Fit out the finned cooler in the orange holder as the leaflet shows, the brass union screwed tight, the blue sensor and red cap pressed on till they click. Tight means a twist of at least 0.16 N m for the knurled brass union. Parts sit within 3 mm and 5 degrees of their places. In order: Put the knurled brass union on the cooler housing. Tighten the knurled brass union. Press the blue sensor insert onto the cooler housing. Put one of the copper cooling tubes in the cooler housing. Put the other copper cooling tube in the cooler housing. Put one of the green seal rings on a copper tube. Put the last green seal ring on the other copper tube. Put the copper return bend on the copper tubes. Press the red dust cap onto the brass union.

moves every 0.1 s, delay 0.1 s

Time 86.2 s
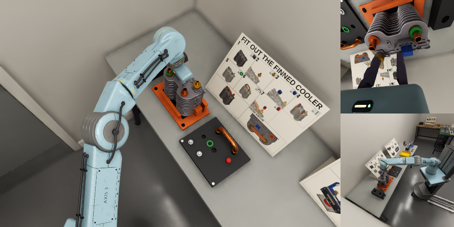C565 R514714386517598511446500584040e462663312

R529506463497501503500
R525515465497501503500
R524521466498501503500e507493495
R522529468499502502500
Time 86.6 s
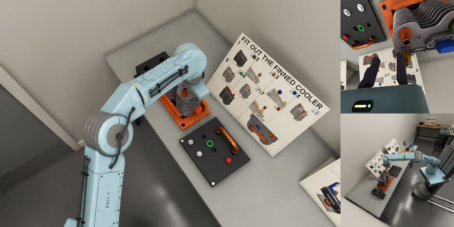C565 R528719368511599507447500585040e467654307

R518535470499502501500
R517540470499502501500
R516542470499502501500
R516543471499502501500
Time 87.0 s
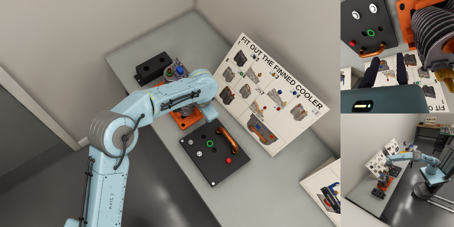C565 R535734357509599506449500586040e469654307

R515544471499502501500
R515543471e514513505
R514541473500502500500e515515505
R510530482e512512504
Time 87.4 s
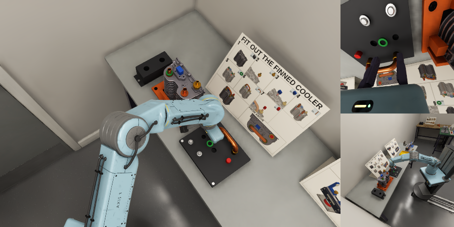C565 R541753344508600505451500587040e476659308

R505519491
R501509497499500500500
hold
hold
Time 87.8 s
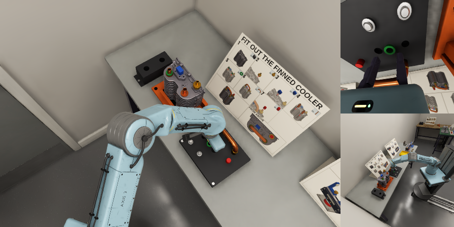C565 R543760341508600504452500588040e479663309

hold
hold
R500503500
R501507500
R501511499
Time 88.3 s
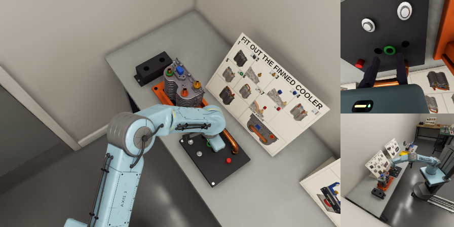C565 R543761341508600504452500588040e479663310

R501514498
R501512498
R500508499500500500494
R500503500
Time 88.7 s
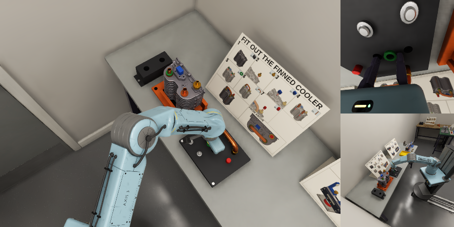C565 R544766340508600504452500588040e481666310

R500502499
hold
hold
R500500501500500500466
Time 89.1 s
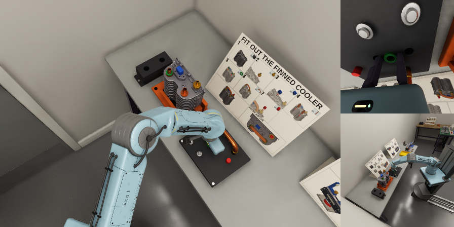C565 R544767340508600504452500588034e481666311

hold
R500500500
hold
hold
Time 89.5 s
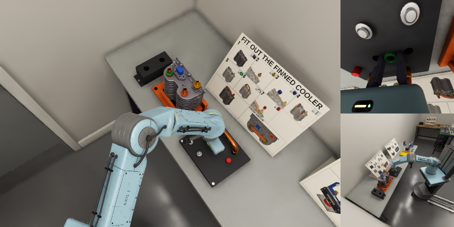C565 R544767340508600504452500588027e481667311

hold
R500495500
R500489501
R497479505
R493470510500500501500
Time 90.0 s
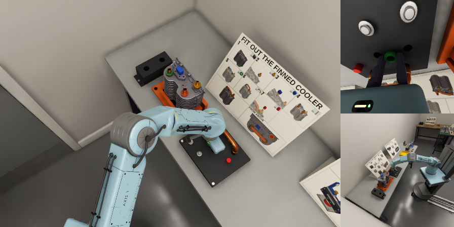C565 R544764340508600504452500588027e481665310

R487462516500499501500
R485458520500499501500
R483458523500499502500
R483458524e486488496
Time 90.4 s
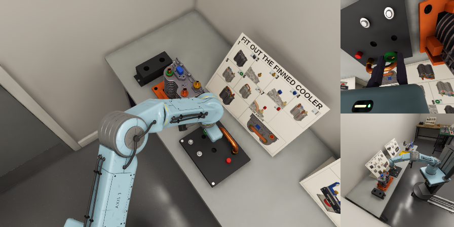C565 R537745349506600504451499587027e474656307

R483458523501499502500e487490496
R482459524e490490496
R483460524500499501500e492492496
R482463526
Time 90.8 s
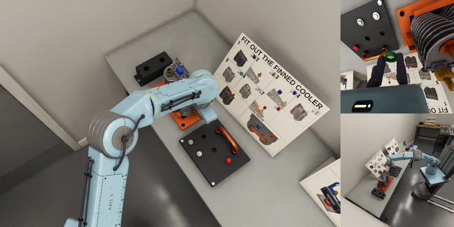C565 R530728358504600505451498587027e470652306

R480471528500498500500
R478478530500497499500
R476486532500497498500
R477494531500497497500
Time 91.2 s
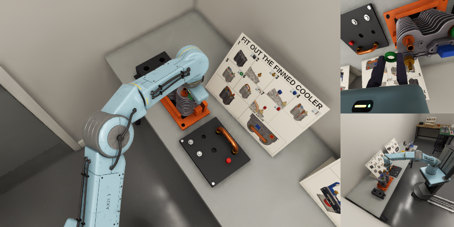C565 R521716370505600505448499585027e467653306

R486502520
R495507508
R500506501
hold
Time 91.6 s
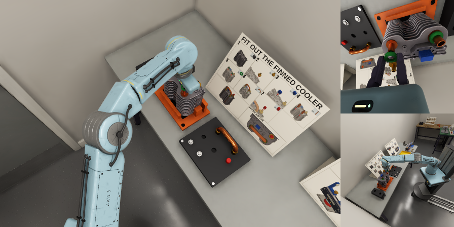C565 R516717377507600505446500584027e465658309

hold
hold
R501502500
R501504500500500499500
R501506500
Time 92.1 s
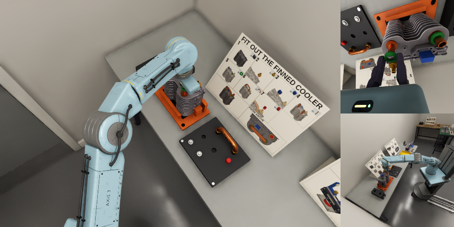C565 R516718377507600505446500584027e465658309

R500507500
R500510500
R500512500
R500513500
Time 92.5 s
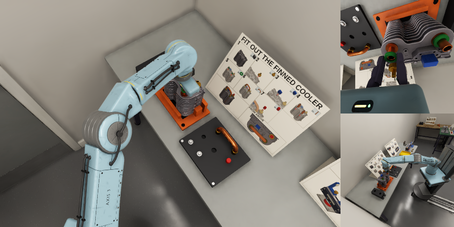C565 R517722377508600505446500584027e465659310

R500512500
R500510500
R500506500
R500503500
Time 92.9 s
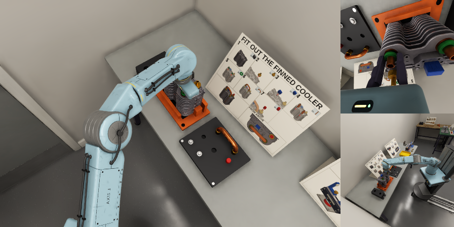C565 R517727377508600505446500584027e465661311

hold
hold
hold
R499500502500500500510
R498499503500500500509
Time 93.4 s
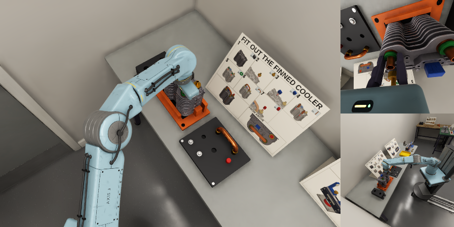C565 R517727377508600505446500584027e464661311

R499495502
R500490500
R500480500
R500473500500499500500
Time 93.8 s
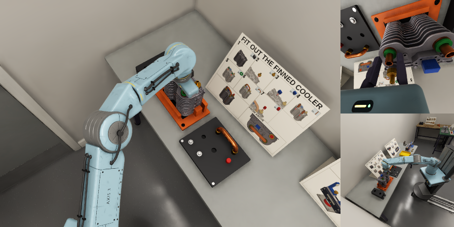C565 R516724378508600505446501584036e465661311

R504473497500496500500e503491495
R509481492499491500500
R517498484498482500500
R526513475498474501497
